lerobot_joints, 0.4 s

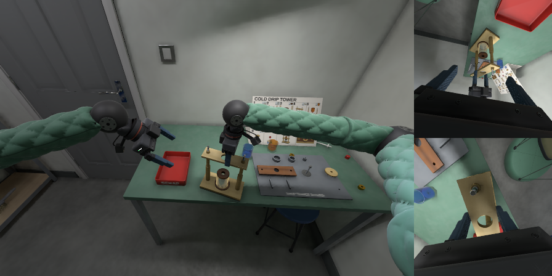R joints 72 50 -75 130 81 -97 16, 580 -154 214, 1 1 -100, -89 46 0, 57. L joints 73 57 -72 136 90 -58 -19, 559 70 304, 9 -65 -75, 99 -3 15, 109. Torso joints 680. Base. Camera 147 -10 689, 76 -9 -64, -12 -99 0
{"right_j1.pos": 72.2, "right_j2.pos": 49.9, "right_j3.pos": -75.4, "right_j4.pos": 130.0, "right_j5.pos": 81.0, "right_j6.pos": -97.3, "right_j7.pos": 15.5, "right_grip.pos": 52, "left_j1.pos": 73.5, "left_j2.pos": 57.2, "left_j3.pos": -72.1, "left_j4.pos": 135.9, "left_j5.pos": 90.0, "left_j6.pos": -57.8, "left_j7.pos": -18.8, "left_grip.pos": 99, "t1.pos": 679.6, "forward.pos": 0.0, "left.pos": 0.0, "turn_left.pos": 0.0}

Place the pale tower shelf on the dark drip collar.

{"right_j1.pos": 71.4, "right_j2.pos": 49.9, "right_j3.pos": -75.9, "right_j4.pos": 129.9, "right_j5.pos": 79.9, "right_j6.pos": -96.8, "right_j7.pos": 15.4, "right_grip.pos": 43, "left_j1.pos": 73.5, "left_j2.pos": 57.2, "left_j3.pos": -72.1, "left_j4.pos": 135.9, "left_j5.pos": 90.0, "left_j6.pos": -57.8, "left_j7.pos": -18.8, "left_grip.pos": 99, "t1.pos": 679.6, "forward.pos": 0.0, "left.pos": 0.0, "turn_left.pos": 0.0}
